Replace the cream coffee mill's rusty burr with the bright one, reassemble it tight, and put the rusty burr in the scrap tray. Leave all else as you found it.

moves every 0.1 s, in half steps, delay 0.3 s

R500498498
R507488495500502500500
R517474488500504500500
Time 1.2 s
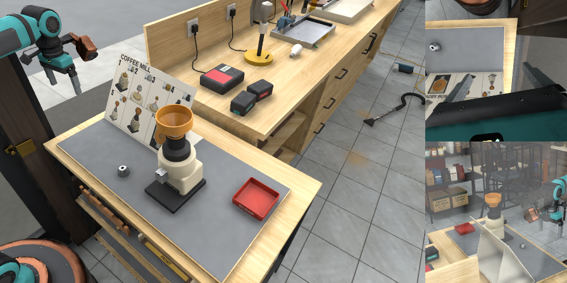C545 R373645458500600500411500545110

R541460473500514500500
R568450455500524500500
R593446444500534500500
R604446437500540500500
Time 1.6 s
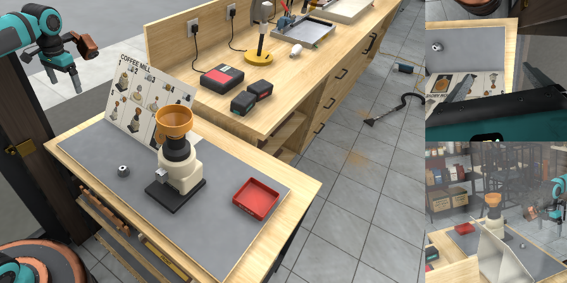C545 R375643457500600500411500547110

R610448434500544498500
R612452432500548498500
R613454430498552498500
R613458430498554500500
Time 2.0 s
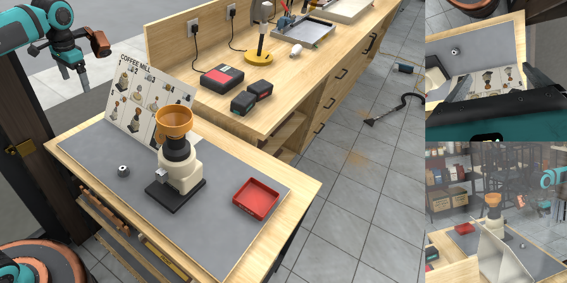C545 R391634448499600501423499564110

R615458431498554498500
R615460431498554498500
R615462431498552498500
R615464431498550500500
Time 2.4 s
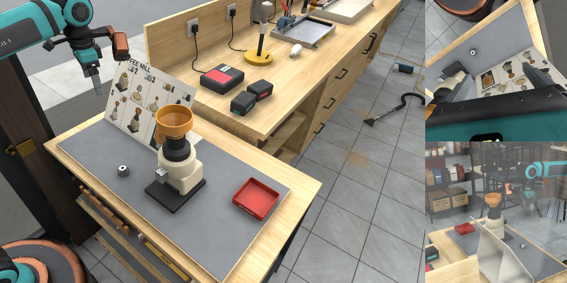C545 R411626436499600501447499585110

R615466431500548498500
R617468431498544498500
R617470431498538498500
R617472431498528500500
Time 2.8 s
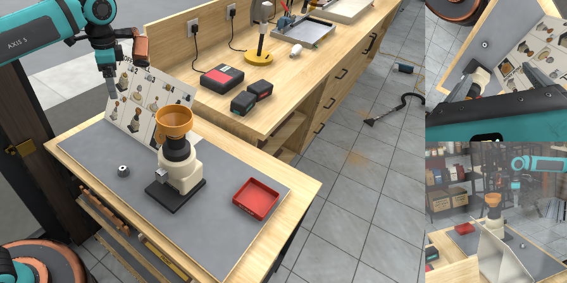C545 R431619424499600501476499597110

R617476429498518500500
R617480429
R612488432
R604496435
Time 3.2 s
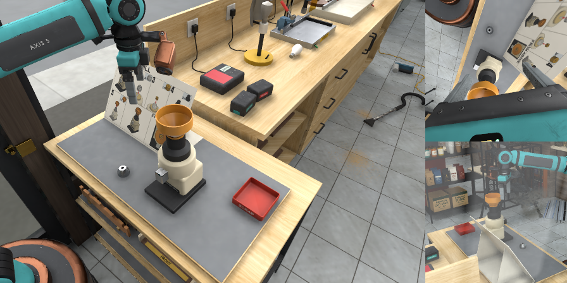C545 R452614412499600501497499600110

R584506449
R558514464500500498500
R531516479
R511512489
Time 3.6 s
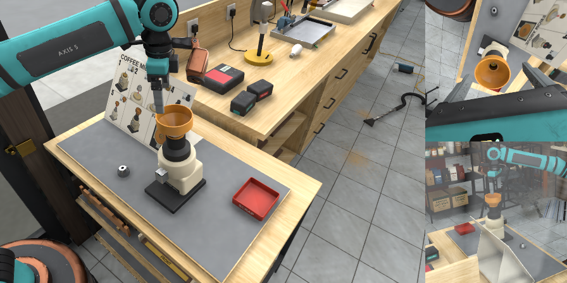C545 R472613401499600500500500600110

hold
hold
hold
hold
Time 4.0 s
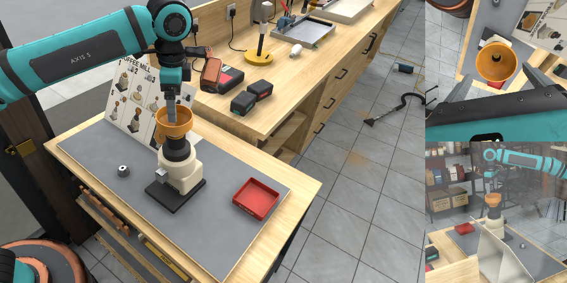C545 R478616397500600501500499600110

hold
hold
R494496499
hold
hold
R496496498
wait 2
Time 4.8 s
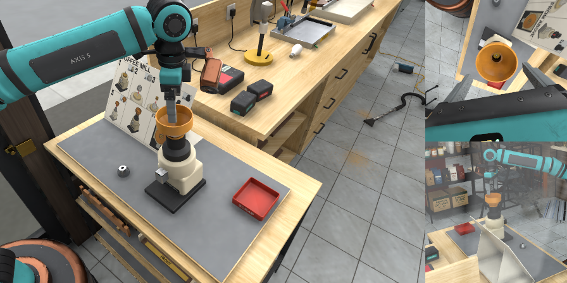C545 R478616397500600500500500600110

R494512501
R492528503
R491548505
R496556502
R498552500
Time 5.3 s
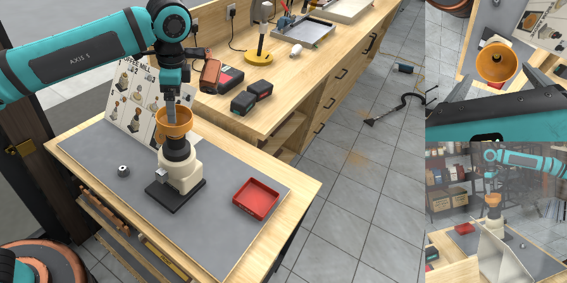C545 R478617397500600500500500600110

R498540500
R496524500
R496512500
hold
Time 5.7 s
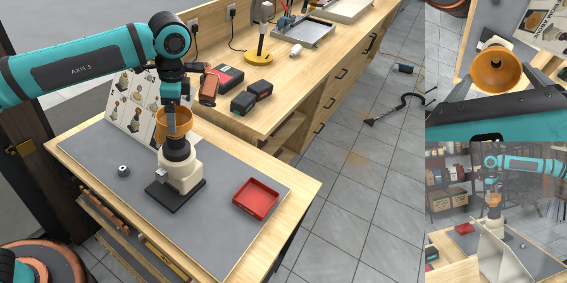C545 R477627398500600500500500600110

hold
hold
R496496498500500500487
hold
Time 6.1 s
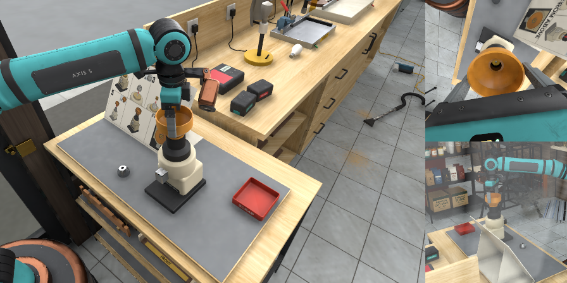C545 R477629398500600500500500600110

hold
hold
R498496500500500500492
hold
hold
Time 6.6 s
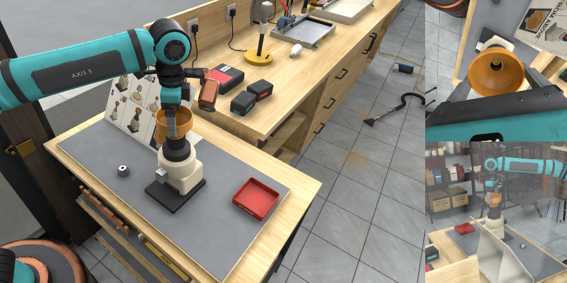C545 R477629398500600500500500600103

hold
R496482500
R496466498
R499450494
R504444486
R513456471
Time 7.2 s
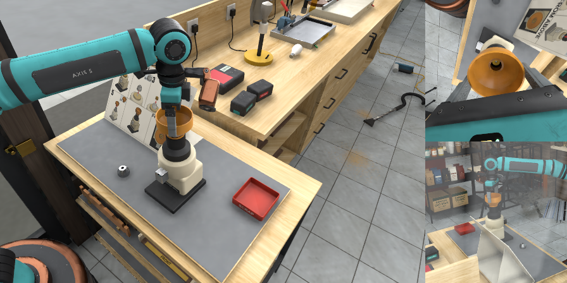C545 R477629398500600500500500600103

R521476454
R534508433
R542530416
R547552409
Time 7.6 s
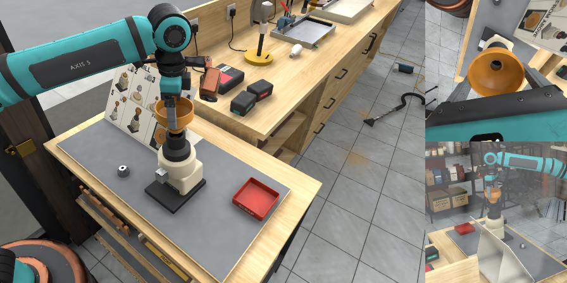C545 R478620396500600500500500600103

R549564407
R547572409
R545576411
R542580414
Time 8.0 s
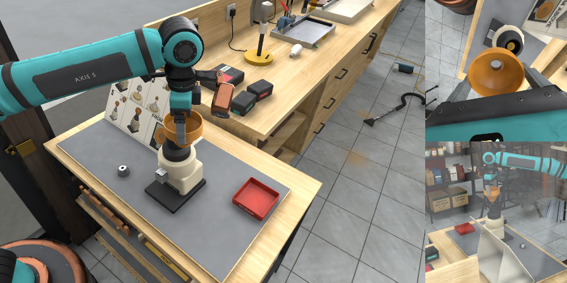C545 R486625382499600501500499600103

R542584418
R541588420
R541590422
R537594424
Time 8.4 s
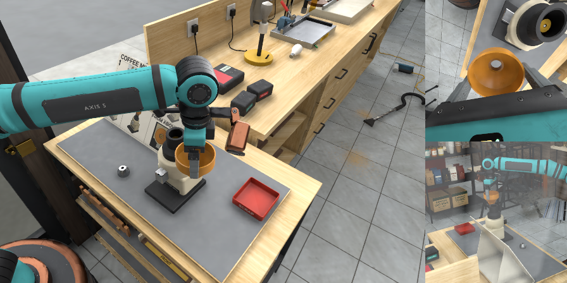C545 R494639367499600501500499600103

R534596429
R532600433
R531602439
R524602450
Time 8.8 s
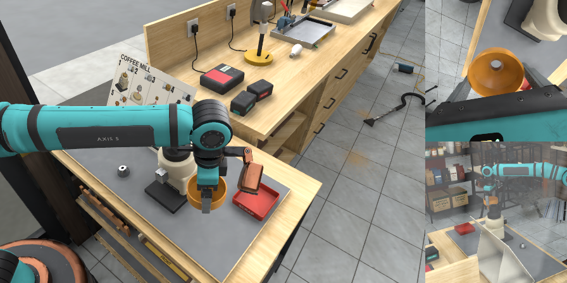C545 R502655353499600501500499600103

R518598464
R508582479
R503562490
R498536498
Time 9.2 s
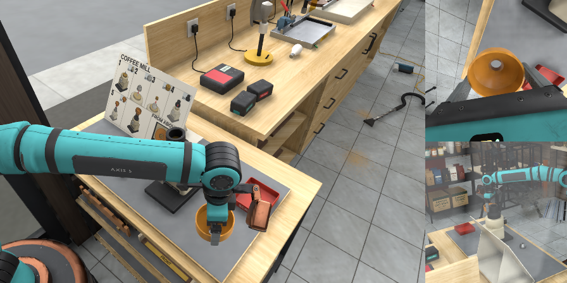C545 R508674342499600501500499600103

R496520500
R498508500
hold
hold
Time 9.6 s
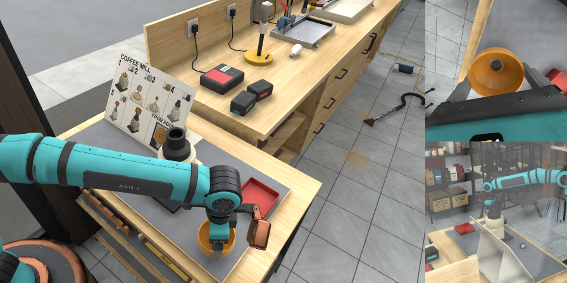C545 R509687339500600500500500600103

hold
R496498500500500500514
hold
hold
hold
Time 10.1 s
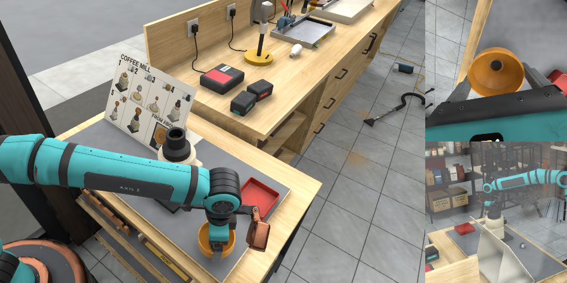C545 R509688339500600500500500600103

R498486498500502498500
R498468498500508498500
R496442502500520500500
R493416507500534500500
R488398521500550500500
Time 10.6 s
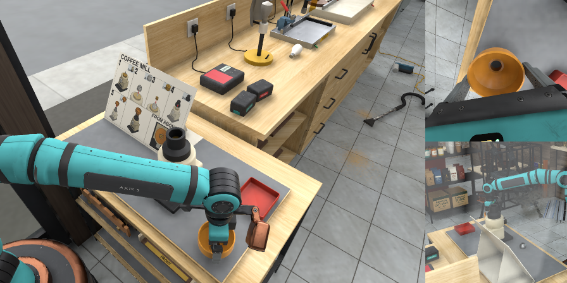C545 R509688339500600500500500600110

R477390540500564500500
R465392558500576500466
R458398572500584500500
R453404579500588500500
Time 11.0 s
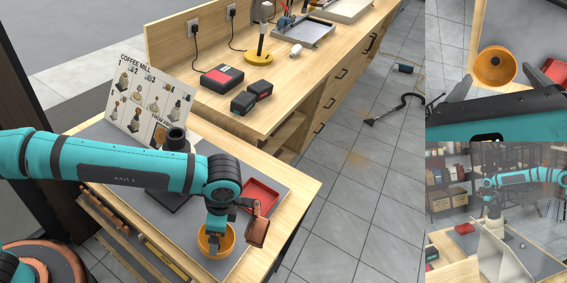C545 R508675341500600500518500598110

R450412583500592500500
R450418587500592500500
R447424591502592500500
R445428594502592502500
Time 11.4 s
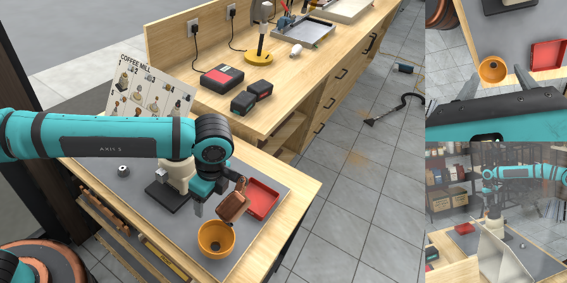C545 R502657352501600500563500578076

R442432598502592502500
R442438602502588502500
R440444604502582500500
R442458600502572500500
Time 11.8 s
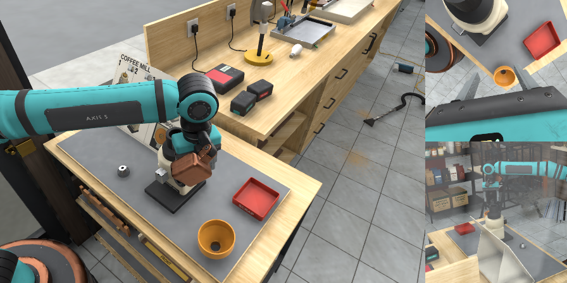C545 R493644368501600500595499531076

R445472592502560500500
R455490575502546502500
R470506551502530502500
R483516526502516500500
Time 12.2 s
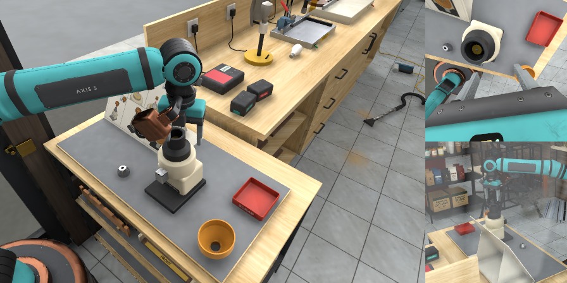C545 R483634387501600500598499480076

R493516511
R494508503500502500500
hold
R498500500
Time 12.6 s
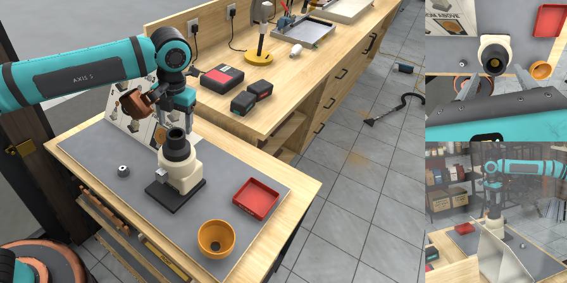C545 R477634397500600500591500458076

hold
hold
hold
R498510500
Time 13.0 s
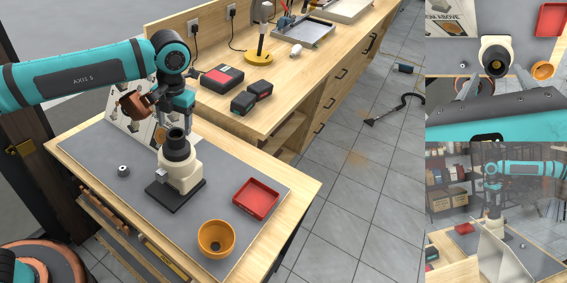C545 R477636398500600500590500457076

R498526500
R498544500
R498550500
R498542498
R498530498
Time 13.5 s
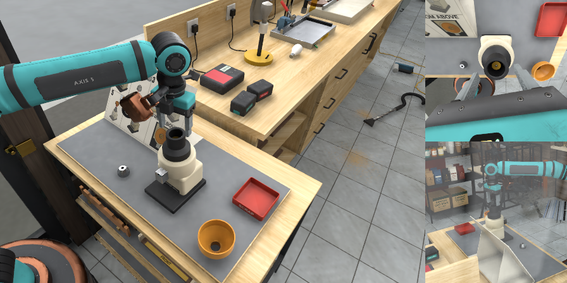C545 R477638398500600500591500458076

R498516498
R496510500
hold
hold
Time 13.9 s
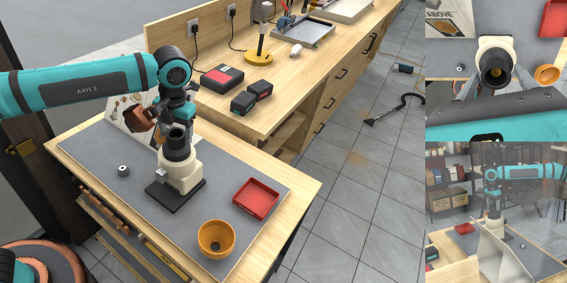C545 R477646398500600500591500458076

hold
R498498500500500500471
hold
hold
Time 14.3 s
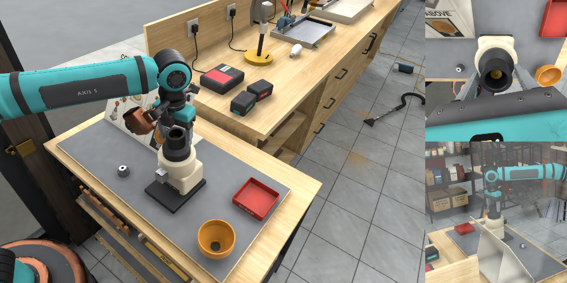C545 R477647398500600500591500458076

hold
hold
hold
R498496500500456500500
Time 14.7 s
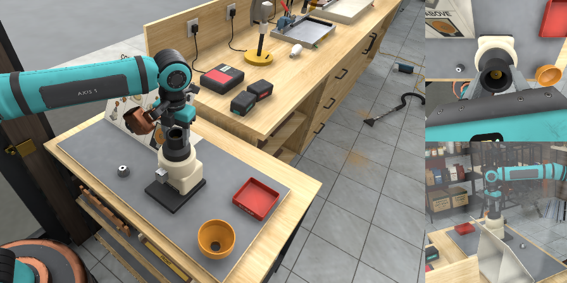C545 R477648398500600500591500458056

R498496500500412500500
R498496500500378500500
R496496500500370500500
R496496500500370500500
R496496500500370500500
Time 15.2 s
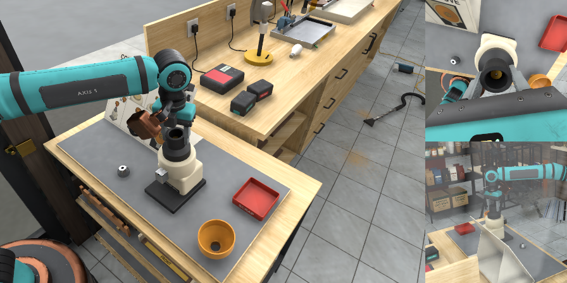C545 R477647398500600500599500487056

R498496500500372500500
R498496500500372500500
R498496500500372500500
R498496500500370500500
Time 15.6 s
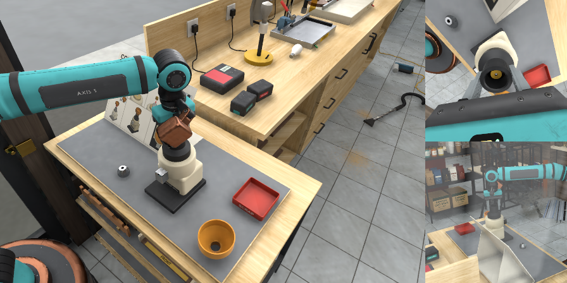C545 R477647398500600500578500563056

R498496500500372500500
R498496500500372500500
R498496500500372500500
R498496500500372500500
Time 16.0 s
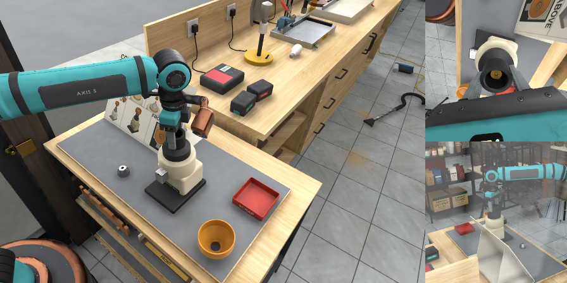C545 R477647398500600500510500600056

R498496500500372500500
R498496500500372500500
R498496500500372500500
R498496500500372500500
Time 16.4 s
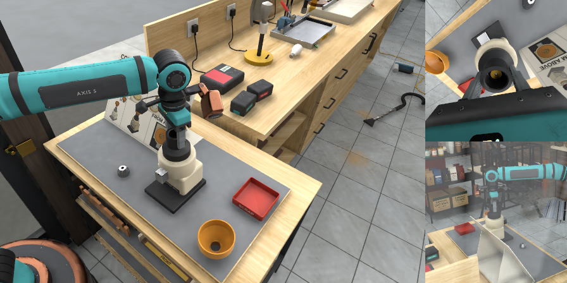C545 R477647398500600500436500577056

R498496500500370500500
R498496500500370500500
R498496500500372500500
R498496500500372500500
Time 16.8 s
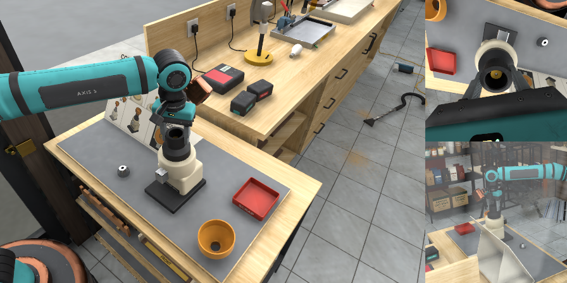C545 R477647397500600500400500508056

R498496500500372500500
R498496502500372500500
R498496502500372500500
R498496502500380500500
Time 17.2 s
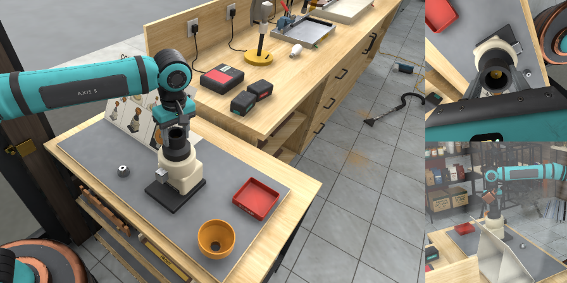C545 R477647398500600500424500434056

R498496502500416500500
R498496500500458500500
hold
hold
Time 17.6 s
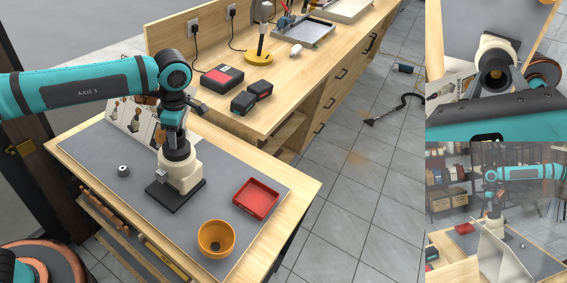C545 R477647398500600500491500400056

hold
R498496500500508500514
R496496500500522500510
R496498500500560500500
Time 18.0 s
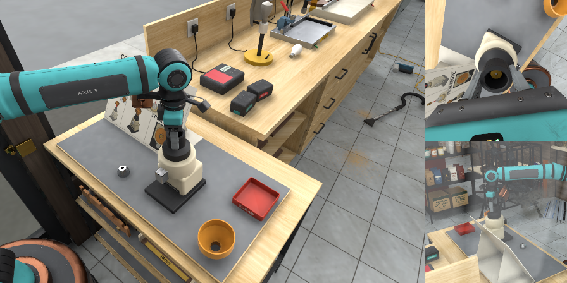C545 R477647398500600500502500400056

R496498500500596498500
R496498500500622498500
R496496500500630500500
R496496498502632500500
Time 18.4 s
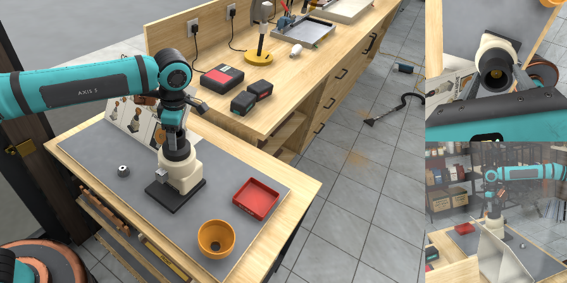C545 R477647398500600500480500402070

R498496498500632500500
R498498498500632498500
R498498500500632498500
R496498500500632498500
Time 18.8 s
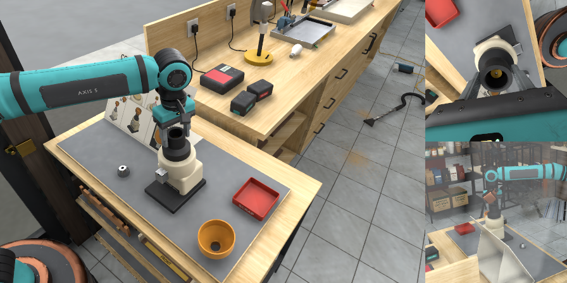C545 R477647398500600500416500446066

R496496500500632498500
R496496500500632500500
R498496500500632500500
R498498500500632500500
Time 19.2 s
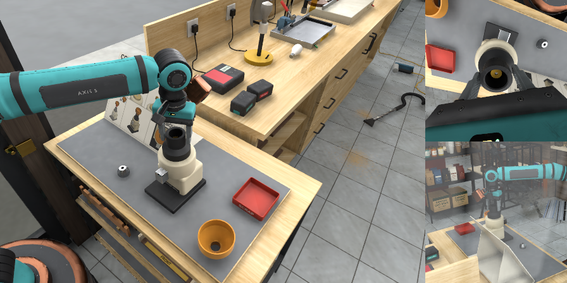C545 R477647398500600500403500524066

R498498498500632498500
R496498498498632498500
R496496498498632500500
R496496500500632500500
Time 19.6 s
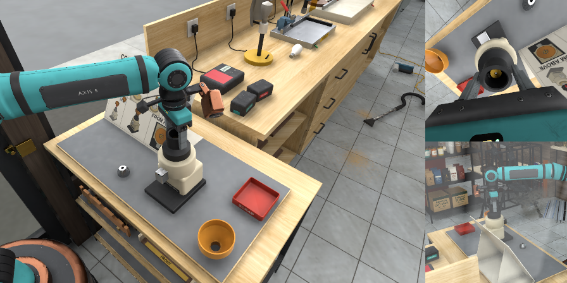C545 R477647398500600500451499587066

R498496500500632500500
R498496500500632500500
R498498500500632500500
R498498500500632500500
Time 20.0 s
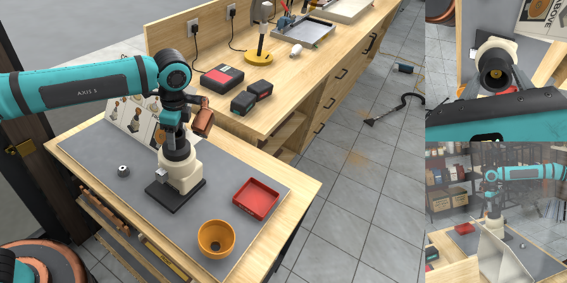C545 R477647398500600500530500595066

R496498500500632500500
R496496500500632500500
R498496500500632502500
R498496500500632502500
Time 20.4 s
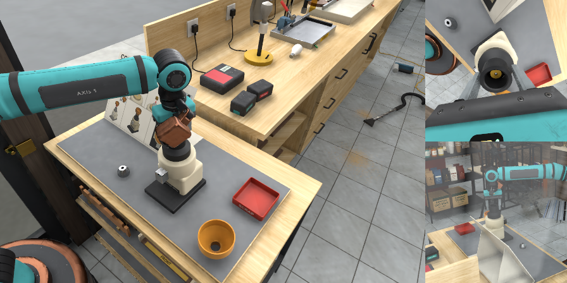C545 R477647398500600501590499543066

R498498498500626502500
R496498498500588500500
hold
hold
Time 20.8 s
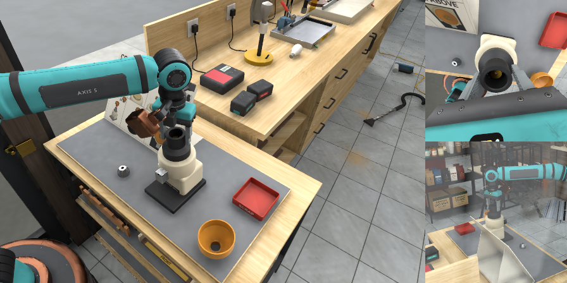C545 R477647398500600500593500464066

hold
hold
R498498500500492500481
R498498500500478500500
R498496500500442500500
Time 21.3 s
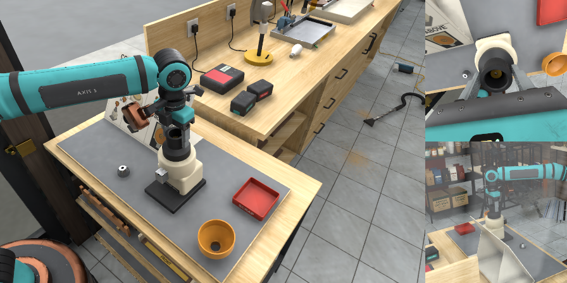C545 R477647398500600500579500439066

R498496500500404500500
R498496500500378500500
R498496500500368500500
R498496500500368500500
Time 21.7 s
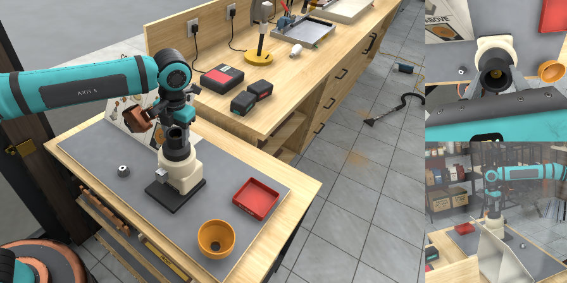C545 R477647398500600500590500457057

R498496500500368500500
R498496500500368500500
R498496500500368500500
R498496500500368500500
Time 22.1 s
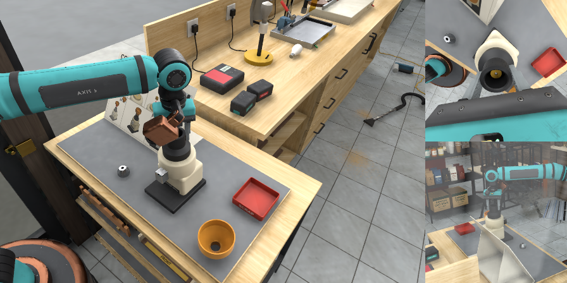C545 R477647398500600500594500534056

R498496500500368500500
R498496500500366500500
R498496500500366500500
R498496500500368500500
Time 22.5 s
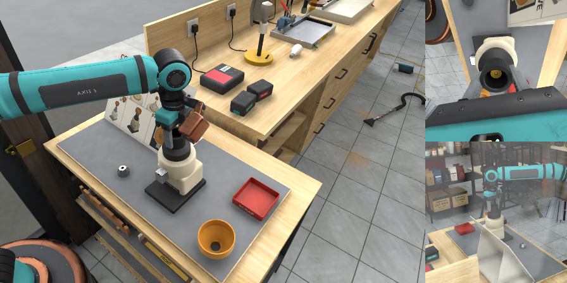C545 R477647398500600500539500592056

R498496500500368500500
R498496500500368500500
R498496500500368500500
R498496500500368500500
